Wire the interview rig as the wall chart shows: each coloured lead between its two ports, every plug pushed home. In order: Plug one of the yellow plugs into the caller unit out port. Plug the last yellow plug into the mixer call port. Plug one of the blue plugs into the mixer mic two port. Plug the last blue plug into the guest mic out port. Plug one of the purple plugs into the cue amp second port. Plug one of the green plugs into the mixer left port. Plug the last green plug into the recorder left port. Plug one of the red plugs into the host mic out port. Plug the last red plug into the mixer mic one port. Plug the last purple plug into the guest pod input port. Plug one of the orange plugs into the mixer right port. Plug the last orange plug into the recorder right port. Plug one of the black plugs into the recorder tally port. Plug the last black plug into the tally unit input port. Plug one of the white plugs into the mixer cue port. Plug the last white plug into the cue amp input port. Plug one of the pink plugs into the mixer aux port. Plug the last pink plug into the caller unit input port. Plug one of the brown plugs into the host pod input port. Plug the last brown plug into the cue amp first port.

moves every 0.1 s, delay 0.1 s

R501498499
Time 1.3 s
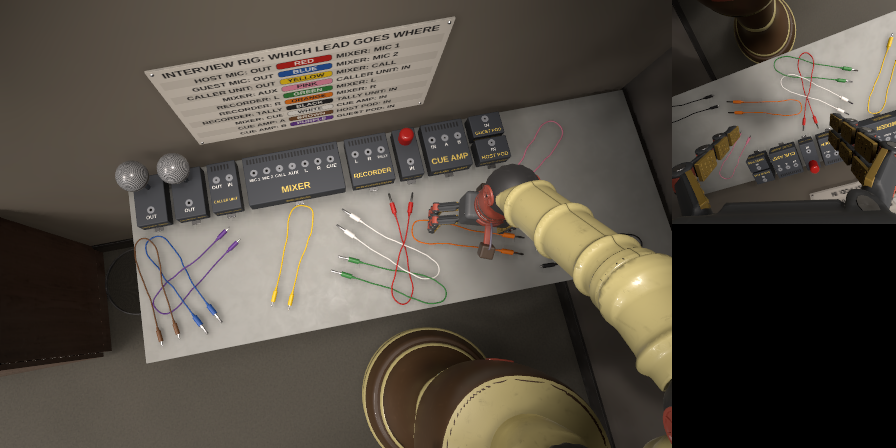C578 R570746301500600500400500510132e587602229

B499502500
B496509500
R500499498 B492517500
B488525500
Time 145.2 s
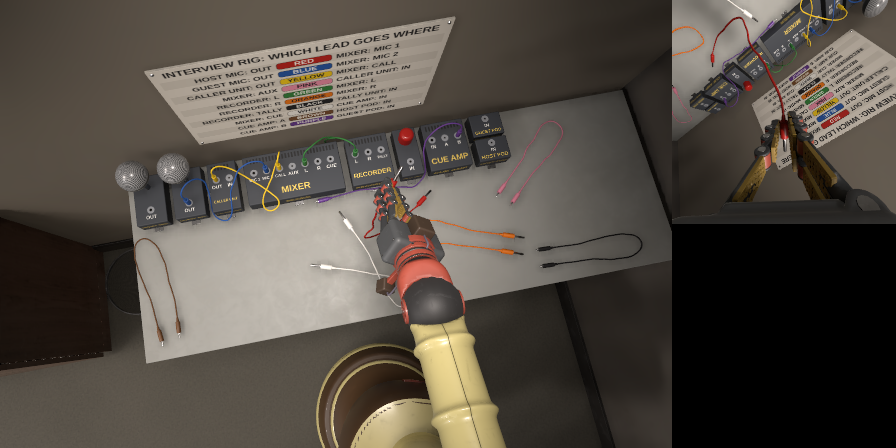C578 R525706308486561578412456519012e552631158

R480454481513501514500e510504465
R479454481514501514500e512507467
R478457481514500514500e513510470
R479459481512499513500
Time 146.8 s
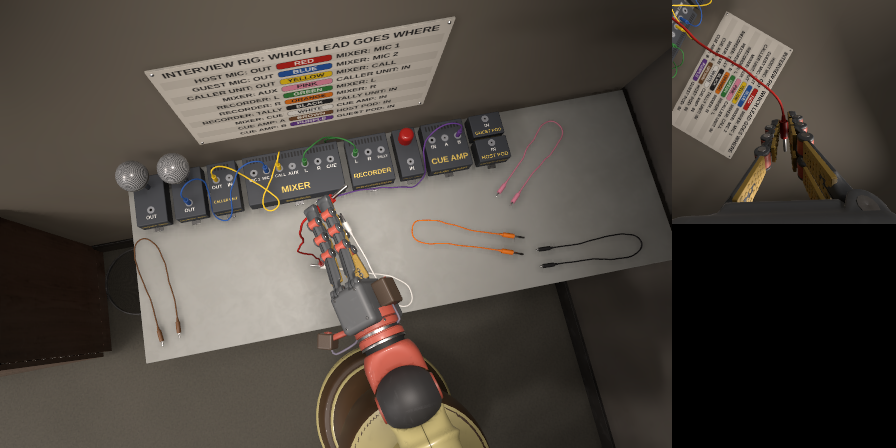C578 R495669289459513590449414489012e566639133

R449524495495491512500
R452531499492492511500
R455536500491493510500
R458538500490495510500
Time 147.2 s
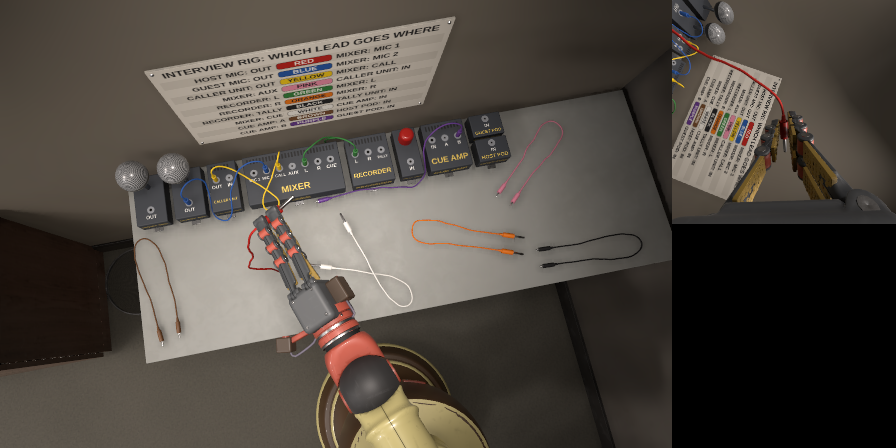C578 R475680288447514584465407493012e565636145

R460539499489496511500
R461539499488497512500
R462539500488499513500
R463539501487500513500
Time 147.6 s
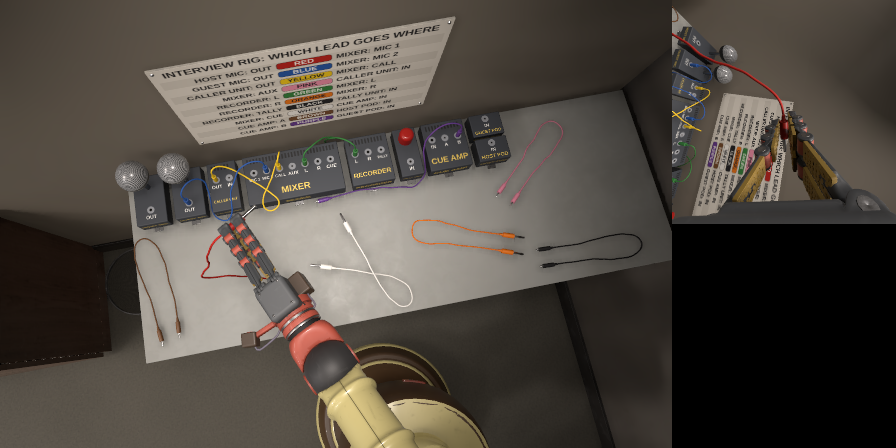C578 R457697288441518579481402508012e557634161

R465538501486501513500
R466535501486503514500
R467534501487504514500
R467534502487505514500
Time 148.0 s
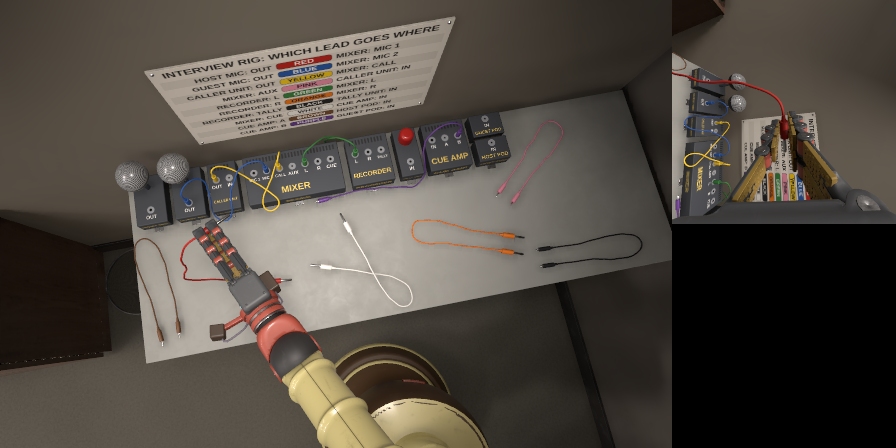C578 R441714289440523576501404529012e545635175

R467534502488506514500
R467533502488506513500
R467533502489507513500
R468532503489508514500
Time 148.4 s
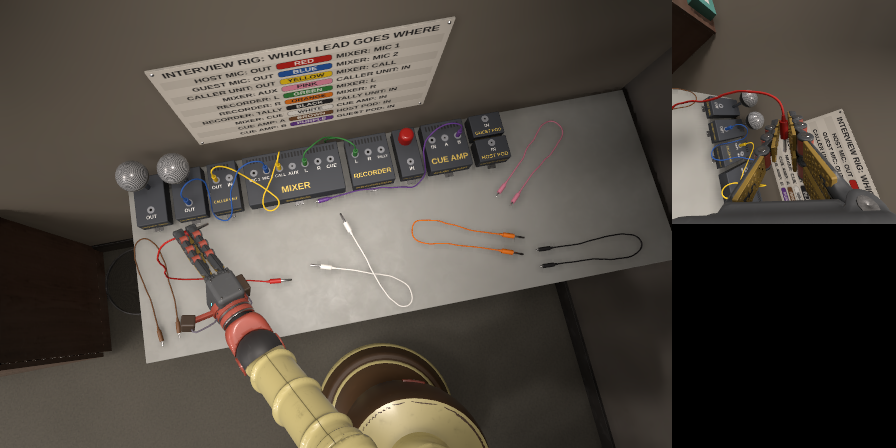C578 R426729291442526577522413545012e529639187

R468533502490509514500
R468533502490509514500
R469533502491510514500
R469533503492510514500
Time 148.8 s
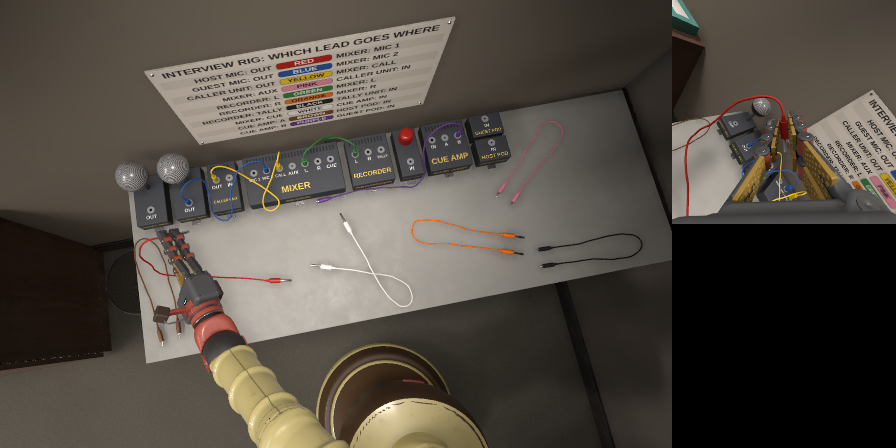C578 R412744292448527581545428553012e511647196

R468534503493510514500
R468535503493511514500
R469535503494511515500
R469534502495510516500
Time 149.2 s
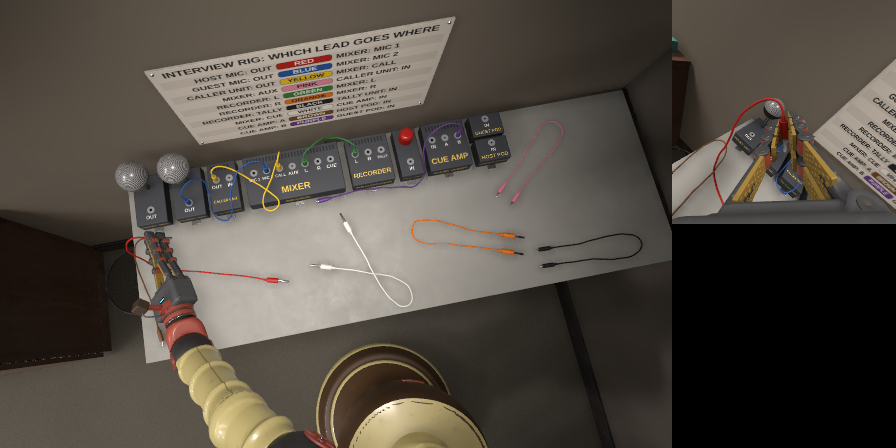C578 R397759294456526586567446551012e493660201

R471533505496510516500
R472531510498510515500
R474528516499510515500
R478526523500510516500
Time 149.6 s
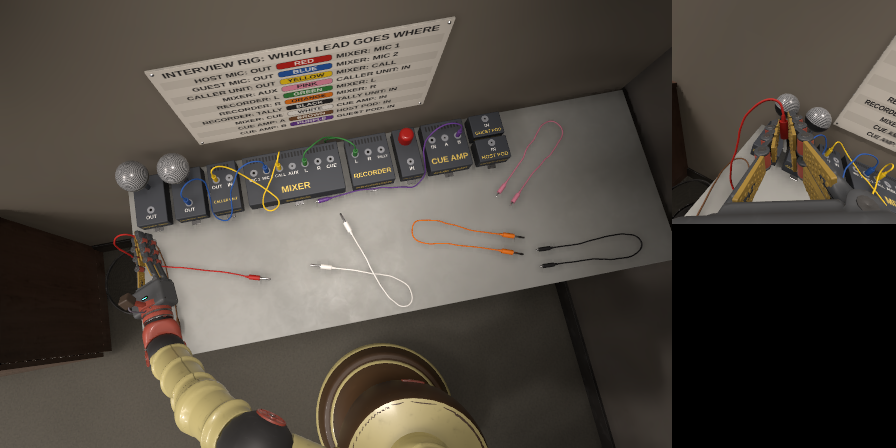C578 R384774297464522591584466542012e475677205

R485521529501510516500
R491516534502510516500
R494512535503509516500
R496513533503508515500
